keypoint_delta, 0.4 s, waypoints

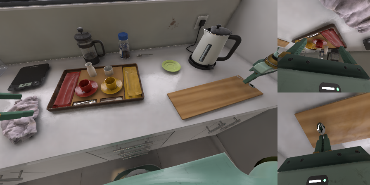R 598 399 394, -3 99 10, -96 0 -29, 4. L -431 322 195, 39 77 51, -79 0 61, 109. Base. Head -12 52. Camera 453, 0 79 62, 100 0 0

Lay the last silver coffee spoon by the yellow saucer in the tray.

R421455500491501500502501496 L500500501 B500500500 E500500
